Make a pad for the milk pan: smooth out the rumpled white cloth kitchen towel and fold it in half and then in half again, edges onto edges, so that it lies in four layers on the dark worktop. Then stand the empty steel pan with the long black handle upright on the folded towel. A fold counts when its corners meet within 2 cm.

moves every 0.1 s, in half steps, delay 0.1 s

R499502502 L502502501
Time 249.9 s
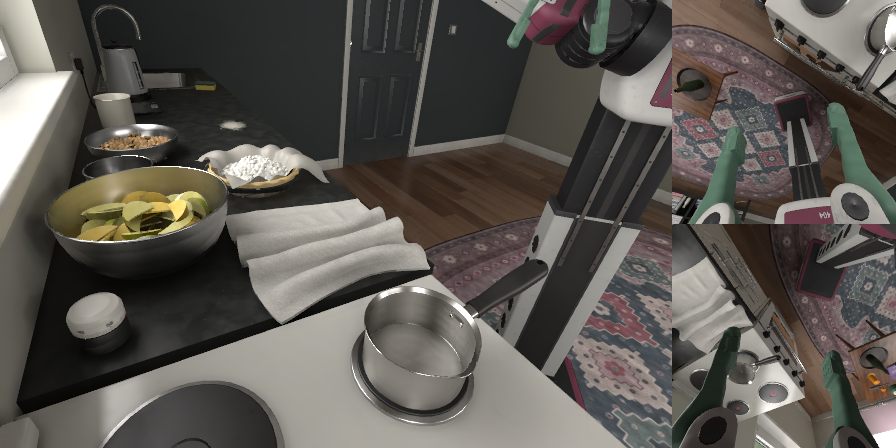C531 R584508401500600500596500470100e553474448 L629506310500600500404500530100e674471346

R498502499500502500500
R495504490498508496500
R488506474494518492500
R474510456491528486500 L502504501
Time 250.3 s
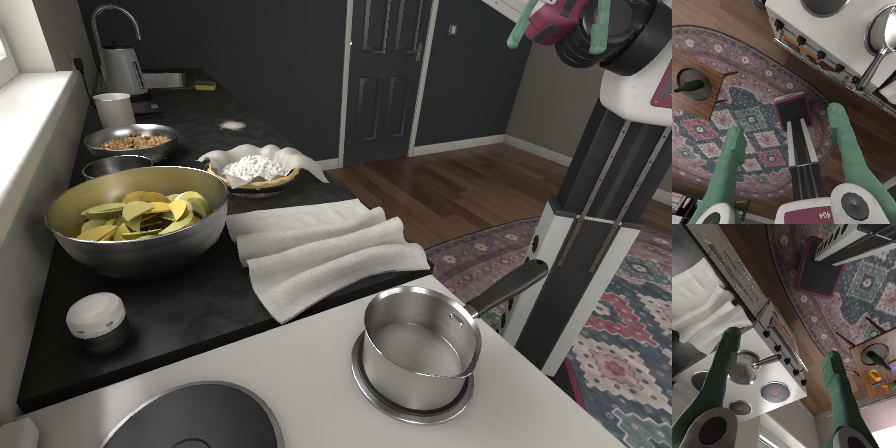C531 R583508399503600499594497466100e553474448 L629505310500600500404500530100e674470346

R461516442490542484500
R443524431490554481500
R424534428490566478500
R405550430491578476500
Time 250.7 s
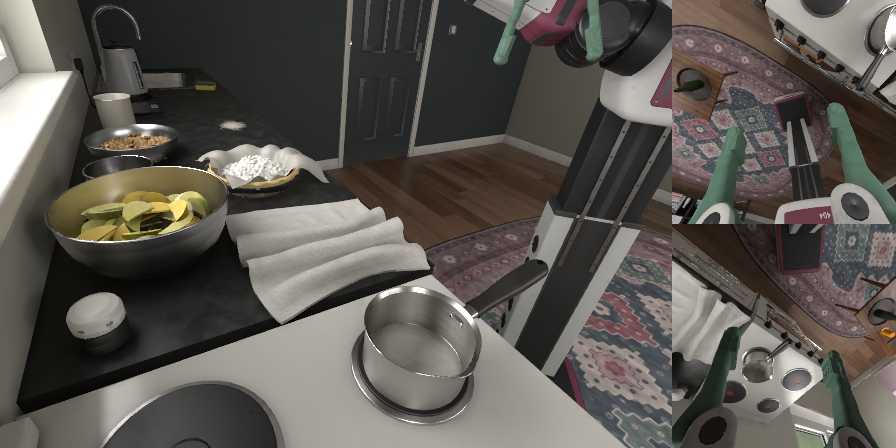C531 R575511387513599491579484441100e550479446 L629506310500600500404500530100e674470346

R381572441496588478500
R363594462502594483500
R352614490506598487500
R349632524512600489500
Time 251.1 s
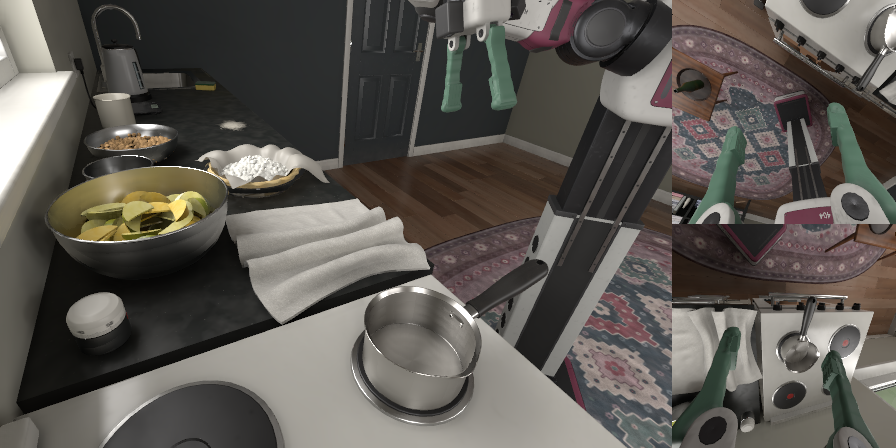C531 R546530375519595477515474405100e546492444 L629506310500600500404500530100e674470346

R352642562518598495500
R366644595523594499500
R387638619526586501500
R412624633527574505500
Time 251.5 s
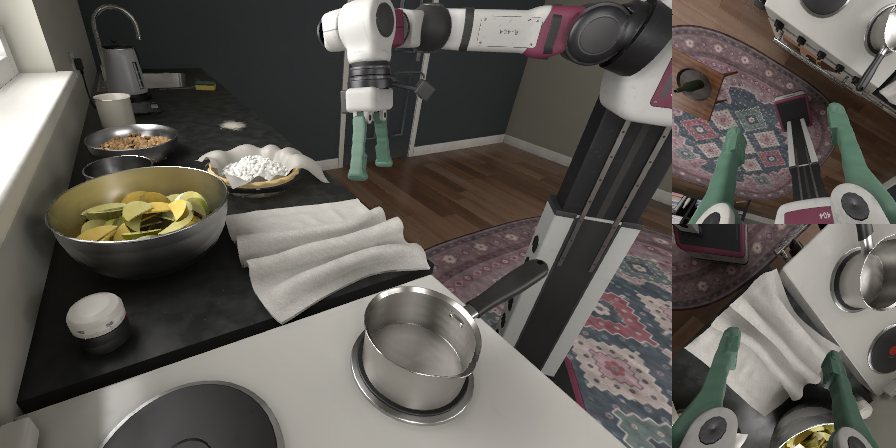C531 R515560391509598481446489417100e546506448 L629506310500600500404500530100e674470346

R435602632526562507500
R454580619523552507500
R471556594519538506500
R484534561513522503500
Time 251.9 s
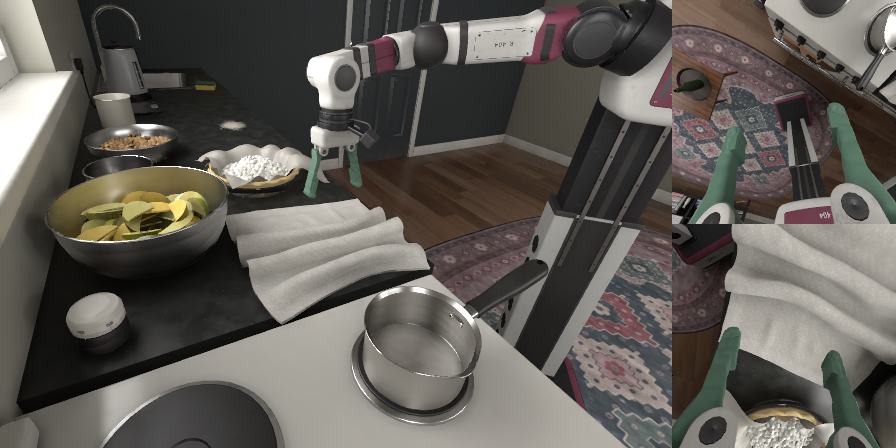C531 R502581418501600496415499447100e549514454 L629506310500600500404500530100e674470346

R495516527506510502500
hold
hold
hold
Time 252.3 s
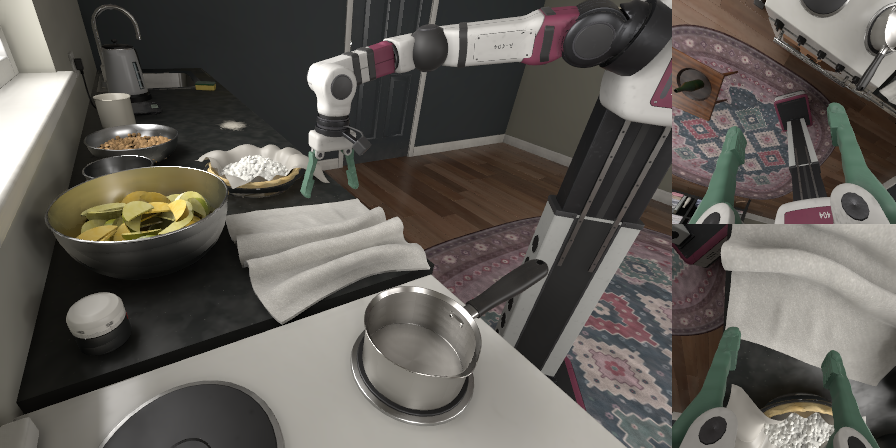C531 R501584424500600500412500453100e549515456 L629506310500600500404500530100e674470346

R498518499
R497538500
R496554499
R497560497
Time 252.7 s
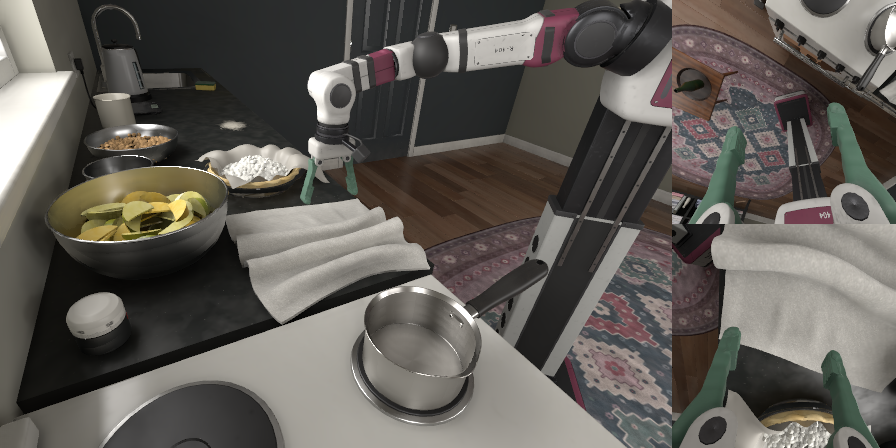C531 R501589424500600500412500453100e550519454 L629506310500600500404500530100e674470346

R498552499502500501500
R497534500
R497518503500498500500
R498514509500496500500
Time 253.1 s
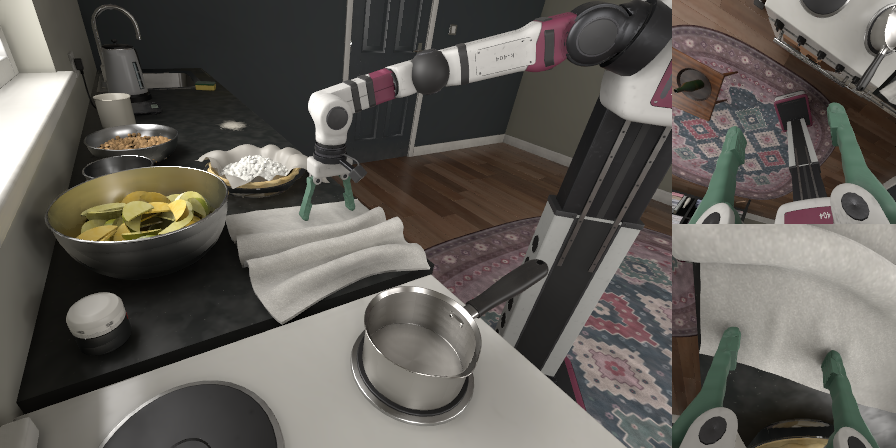C531 R500598423500600500412500453100e550526450 L629506310500600500404500530100e674470346

R494514516500494500500
R489514522501492498500
R486514528501492498500 Le503502497
R486514528500490500500 L496502505
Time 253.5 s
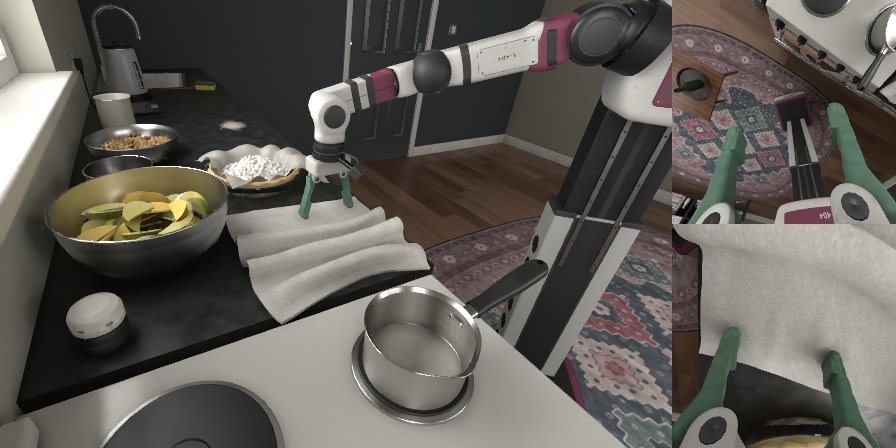C531 R500598426500600500414500449100e550526450 L630506309500600500404500530100e674470346

R488514529502490501500
R488514529502492501500
R487514524500492500500
R490514518501494498500
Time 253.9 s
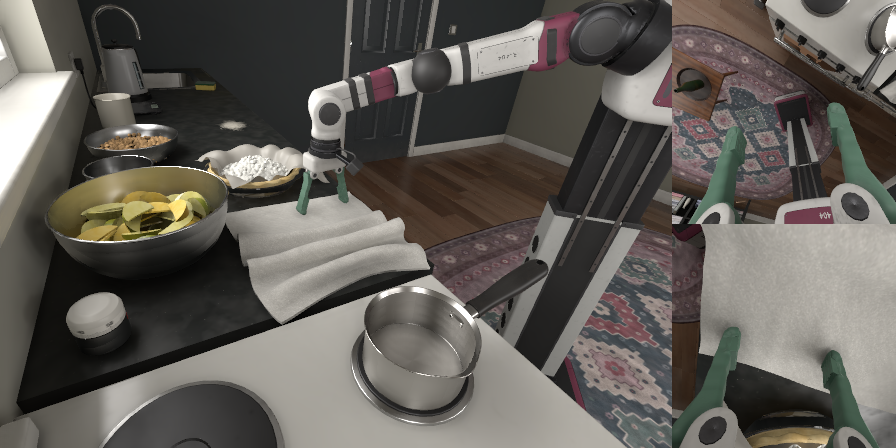C531 R497598431499600500418500443100e550526450 L630506310500600500405500530100e674471345

R492514512
Le502492504
R496514505500500500500
hold
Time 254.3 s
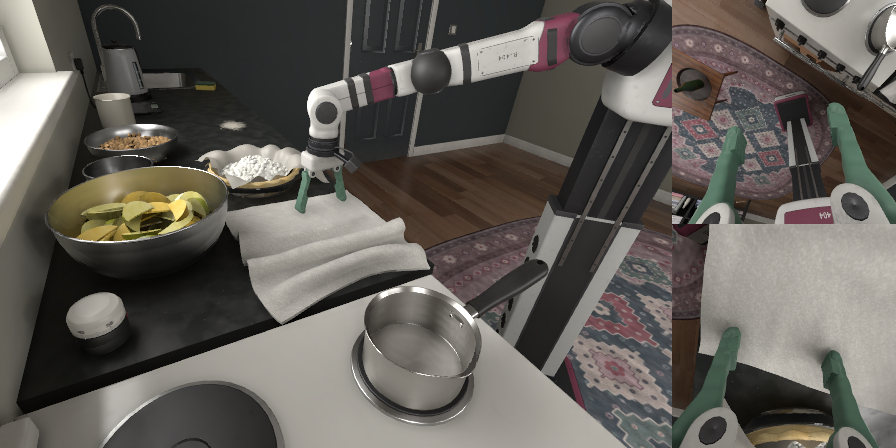C531 R496598433500600500419500441100e550526449 L630506310500600500404500530100e674471345

hold
R497512503500500500460
R499504502500500500490
R501492498500502500490
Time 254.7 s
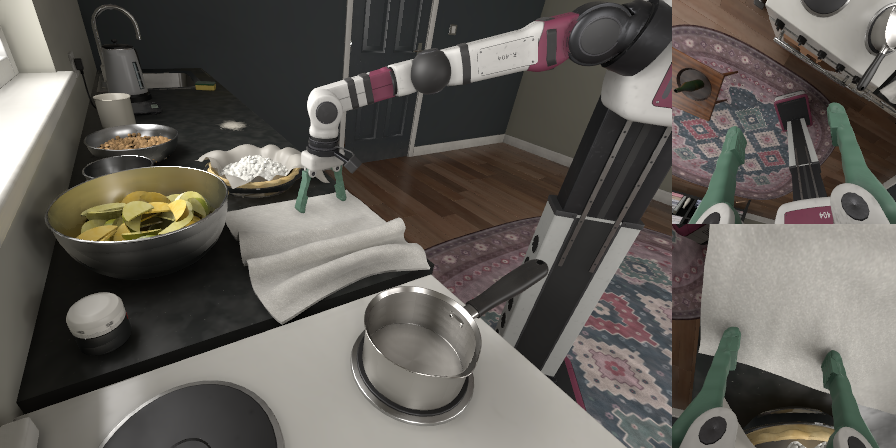C531 R496598433500600500419500441100e550526449 L630506310500600500404500530100e674471346

R506470490500508500490
R516452479500512500490
R533448462500520500460
R550452443500530500460
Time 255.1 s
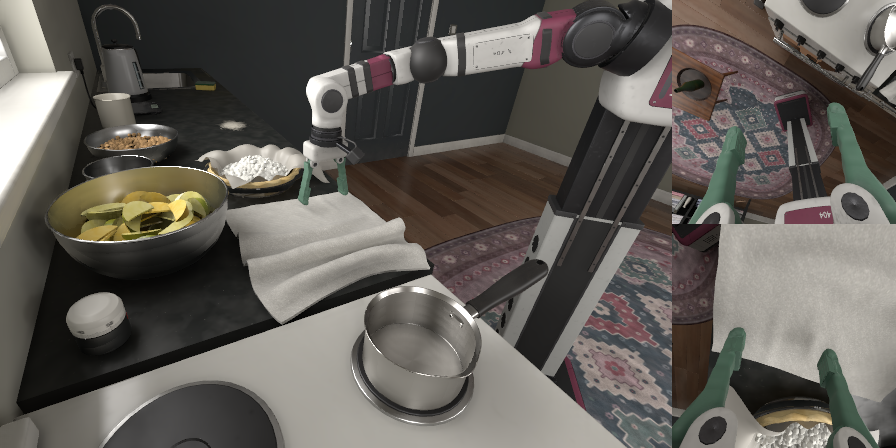C531 R499590430499600500415499447090e550521455 L629506310500600500405500530100e674471345

R563462428500540500460
R568474419500546497460
R574486416500552497460
R578494417498558499467 L499504502
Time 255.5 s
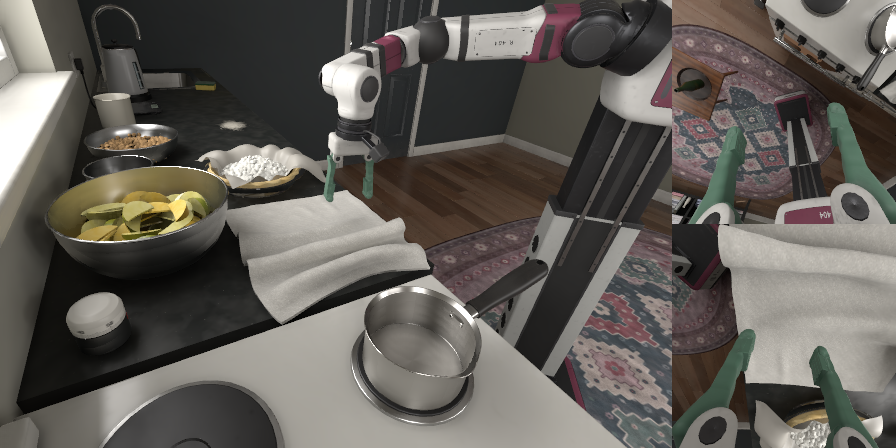C531 R513582413499600501403499476065e549512457 L629506310500600500404500530100e674471345

R580498418498560499500
R580498418498558499500
R576504423498552499500
R569512427498546499500
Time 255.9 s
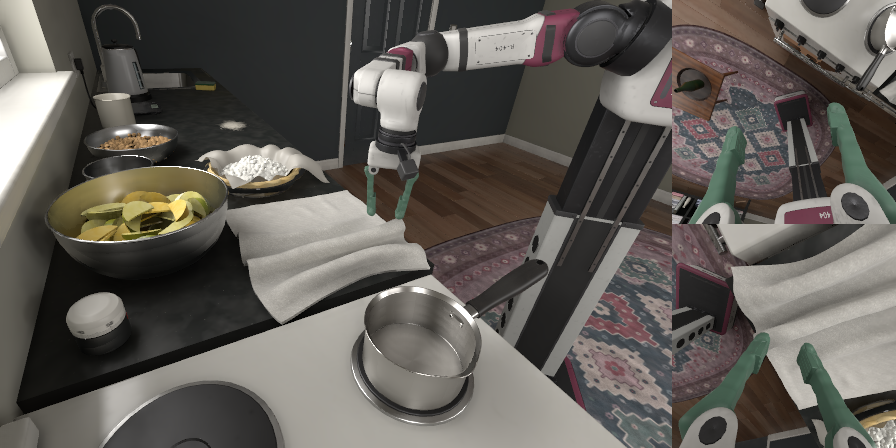C531 R530581395499600501402499520036e549518452 L629506310500600500404500530100e674471345

R558518434498540499500
R547520443500532500500
R536516459500522500500
R525512474498512499500
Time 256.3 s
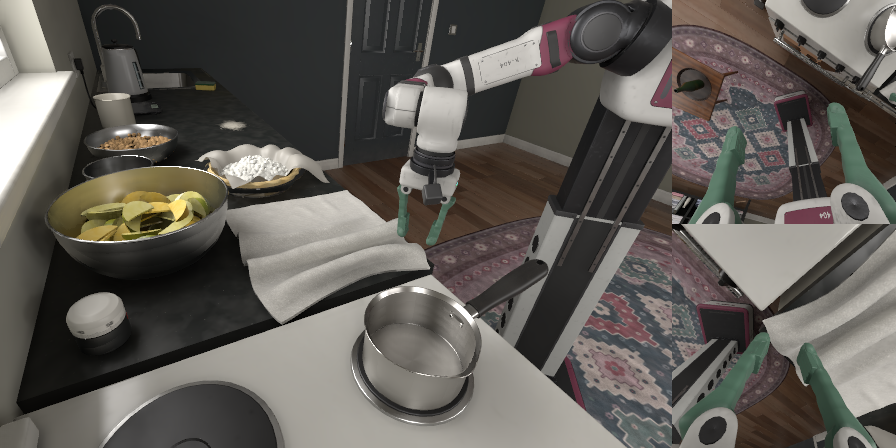C531 R542585382500600501411499546036e551532441 L629506310500600500404500530100e674471346

R513506488498506499500
hold
hold
hold
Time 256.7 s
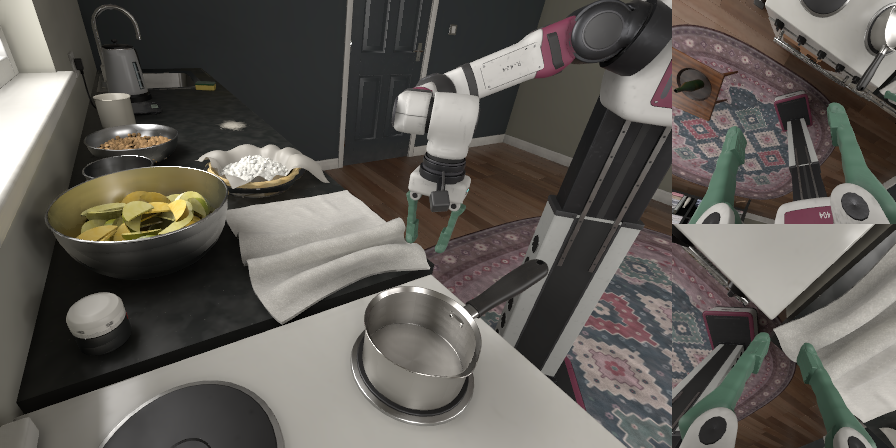C531 R545586380500600500413500550036e552536438 L629506310500600500404500530100e674470346

hold
hold
R500504500
R500506500
hold
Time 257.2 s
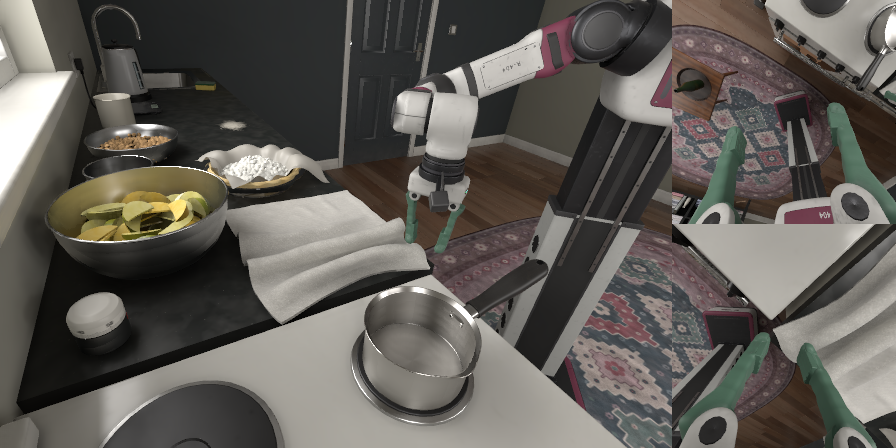C531 R544586380500600500413500550036e552536438 L629506310500600500404500530100e674470346

hold
hold
R500518500500502503500
R501534498
R501544498500502500500
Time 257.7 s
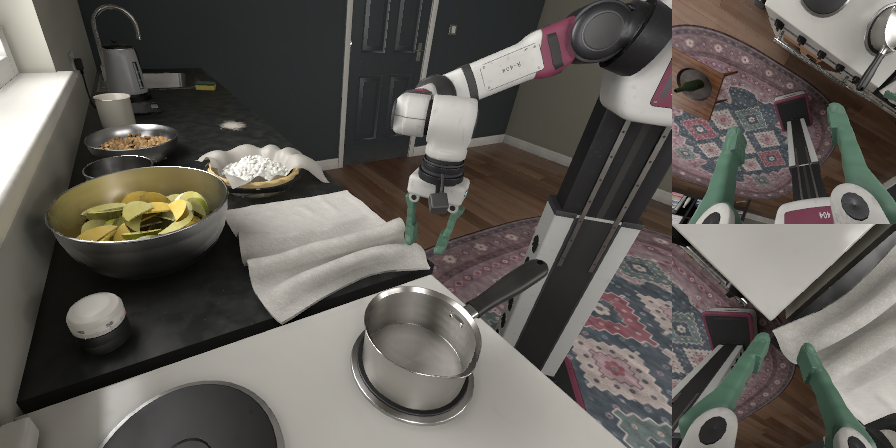C531 R544588379500600500414499550036e553537438 L629506310500600500404500530100e674470346

R498544499
R498534499
R500522500
R500512500
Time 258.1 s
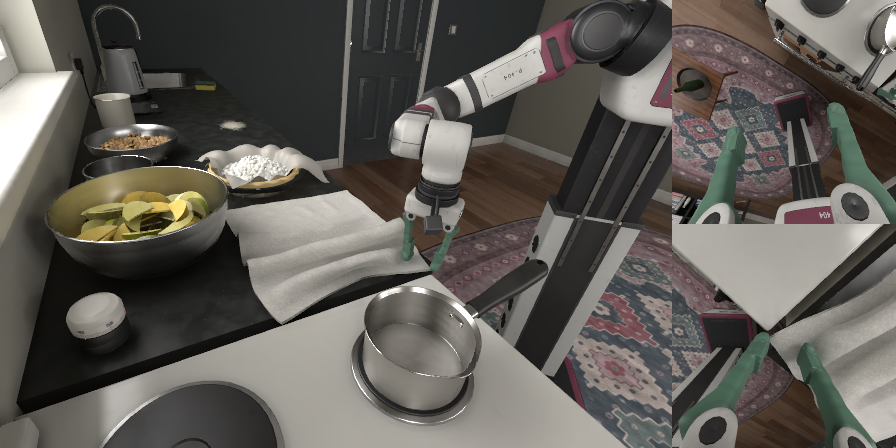C531 R544595379500600501414500551036e556542437 L629506310500600500404500530100e674470346

hold
hold
R500506500
R500506500498502499490
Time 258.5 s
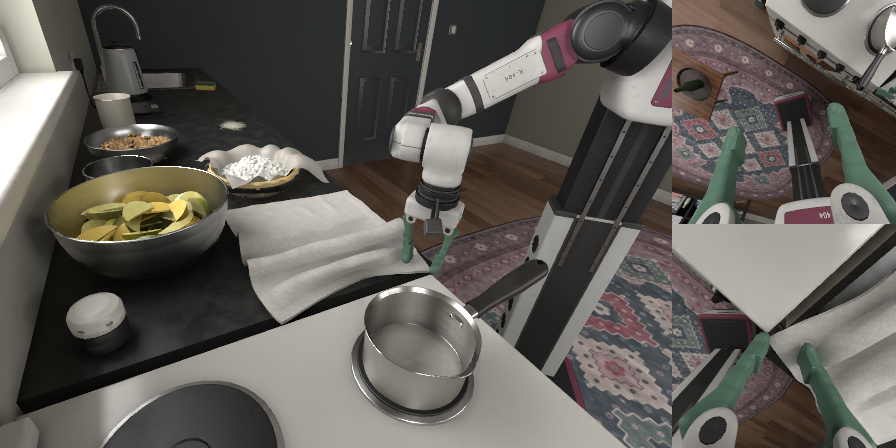C531 R544597379499600500414499551036e556543437 L629506310500600500404500530100e674470346

R500506500498502499490
R500506500500500500490
hold
hold
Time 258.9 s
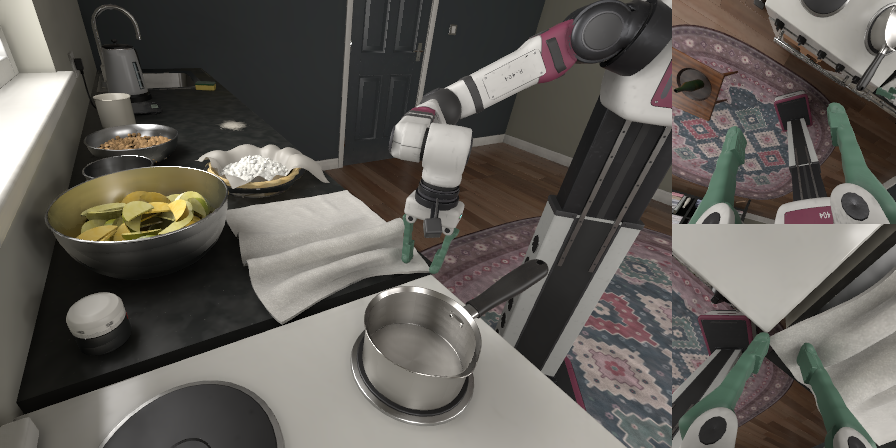C531 R544597379499600500414499551036e556543438 L629506310500600500404500530100e674470346

R501506498500500497490
R501504498500500497490
R501504498498500499490
R501504498500500500491
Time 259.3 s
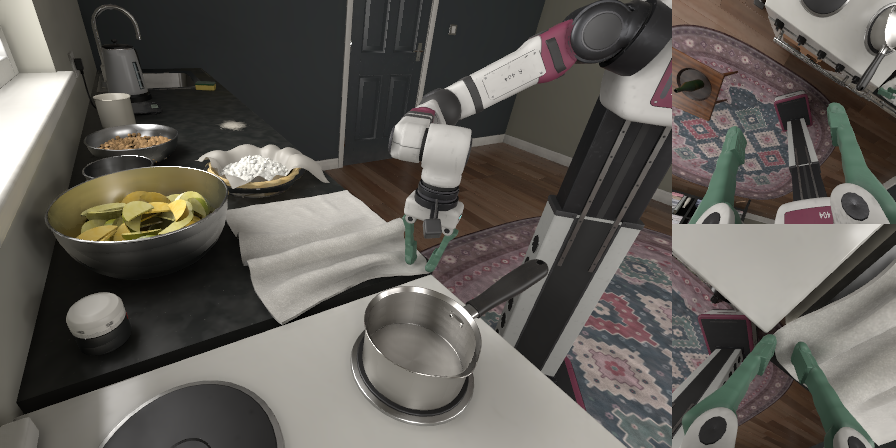C531 R544597379499600500414499551021e556543437 L629506310500600500404500530100e674470346

R500504500500500500493
hold
hold
hold
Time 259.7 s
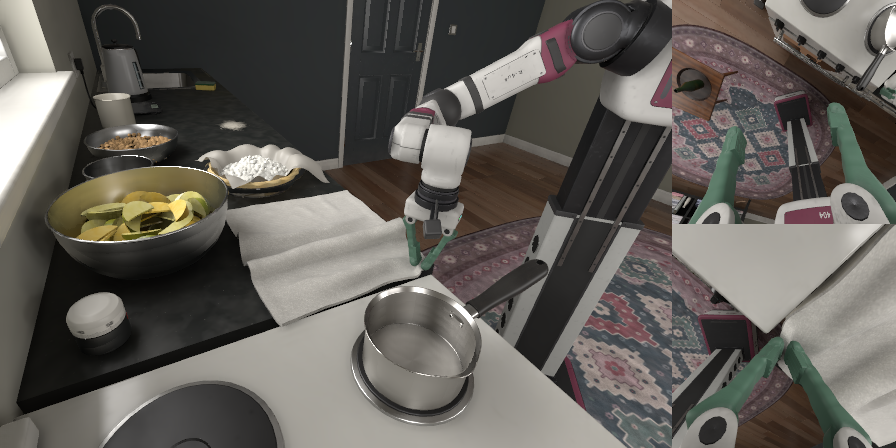C531 R544597379499600500414499551003e556543438 L629506310500600500404500530100e674470346

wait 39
R501502498
R501494498
R503484497500498500500
R502468494500496500500
R505454491500494500500
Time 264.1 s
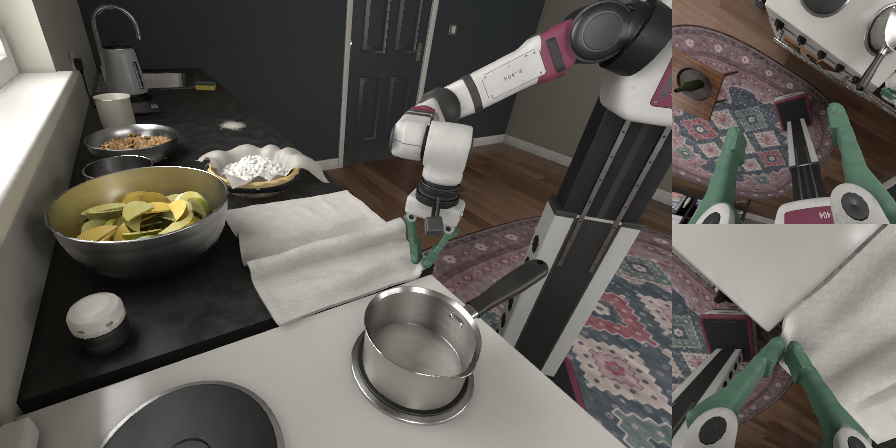C531 R544596379499600500414499551003e556542438 L629506310500600500404500530100e674470346

R510454485500490500500
R511464478500488500500
R516480469501484498500
R520496462501480498500
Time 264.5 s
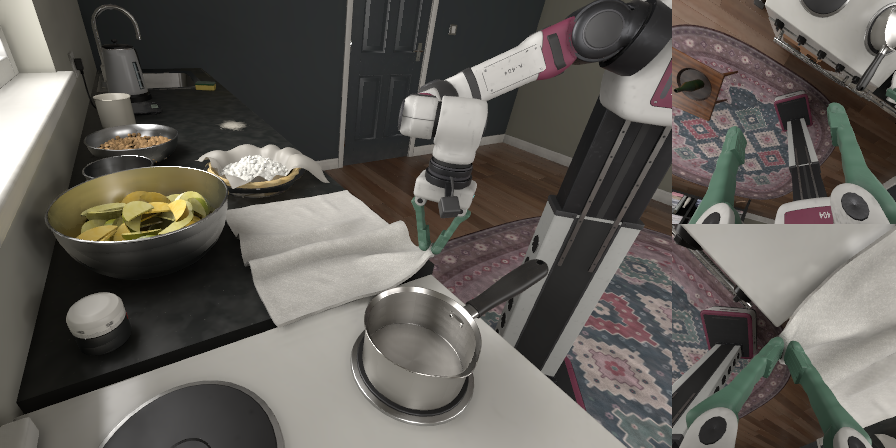C531 R546586376499600500411499546003e553538435 L629506310500600500404500530100e674470346

R519510463500482500500
R516520469500488500500
R514526475500492500500
R512526481500494500500
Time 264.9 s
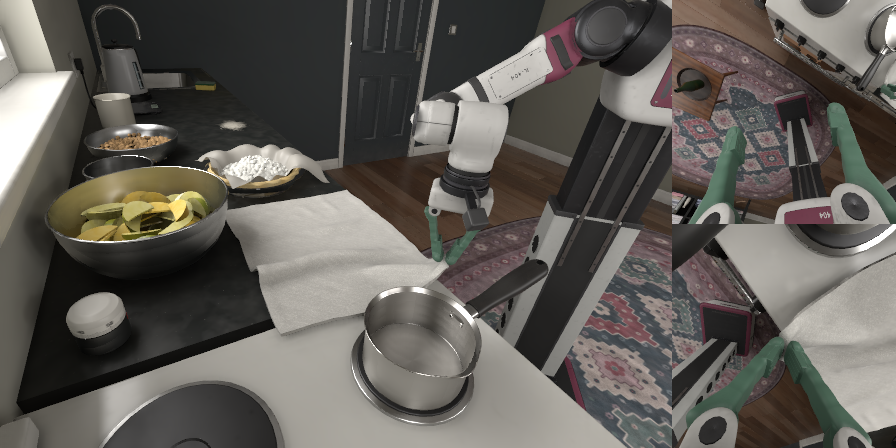C531 R550587368500600500406500533003e556543426 L629506310500600500404500530100e674470346

R506520487499494502500
R504514490
hold
hold
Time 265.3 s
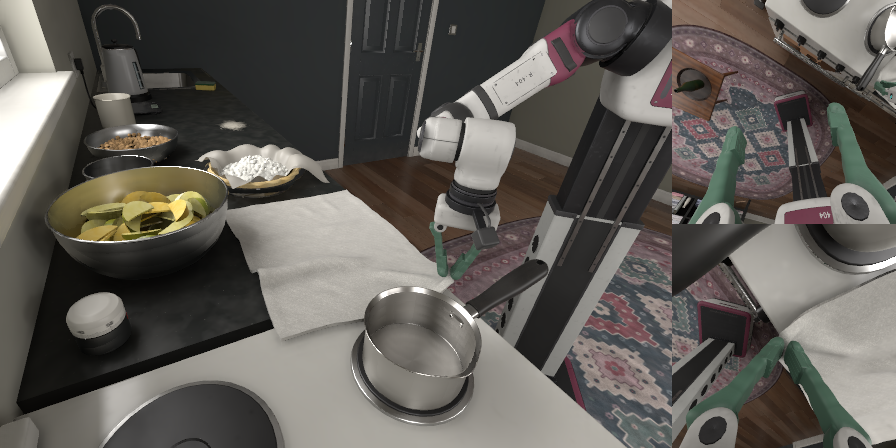C531 R552590365499600500404499529003e559546423 L629506310500600500404500530100e674470346

hold
hold
R498490509500504500500
R491476519501512498500
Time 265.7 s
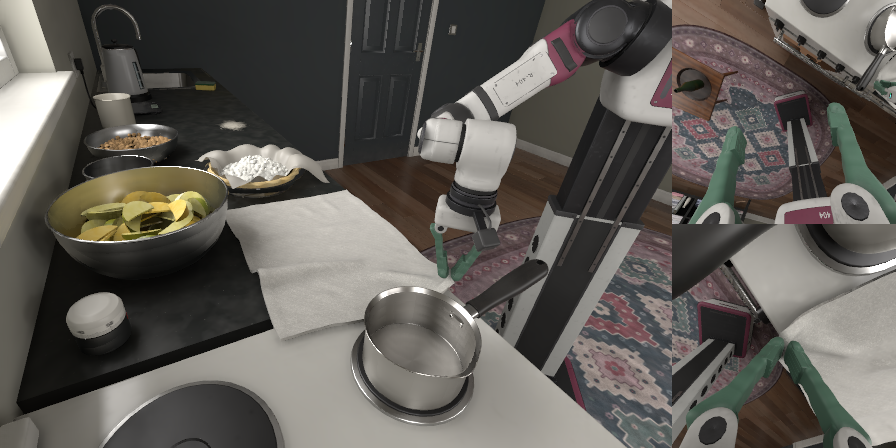C531 R552591365499600500405499530003e559546423 L629506310500600500404500530100e674470346

R480460535500522497500
R472450550498532499500
R466456566500540500500
R461466578501546498500
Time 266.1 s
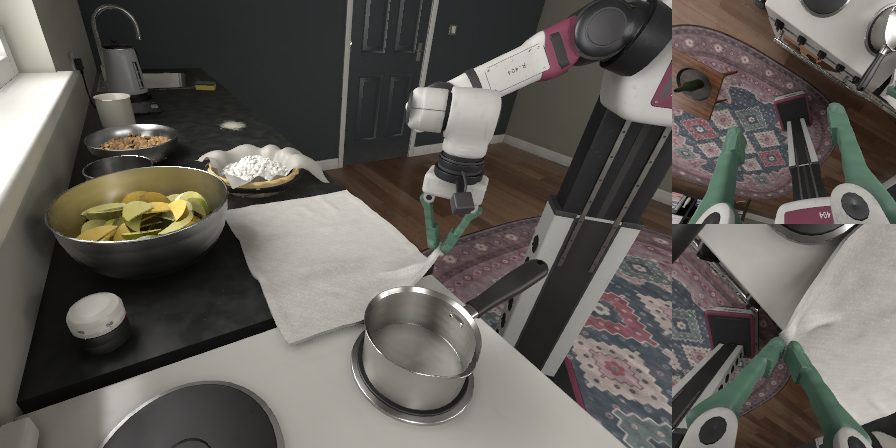C531 R547581373500600500412500548003e553538431 L629506310500600500404500530100e674470346

R457472582501550498495
R456478584501552498500
R456484584504552498500
R456492584510552498500
